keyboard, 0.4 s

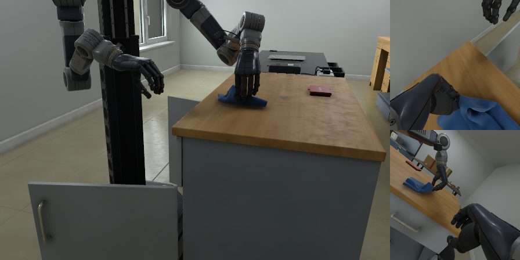R -122 235 963, 43 89 -14, 85 -45 -27, 26, tips 15 26 125, 21 68 126, 4 67 126, -12 68 121, -28 70 109. L 148 260 1028, 1 100 8, 22 -8 97, 0, tips 15 -36 126, 22 -51 126, 3 -50 127, -12 -47 122, -27 -48 109. Camera 1151, 0 35 94, 100 -1 0

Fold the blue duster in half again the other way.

R> x1 L> a5 f14 s22 i1
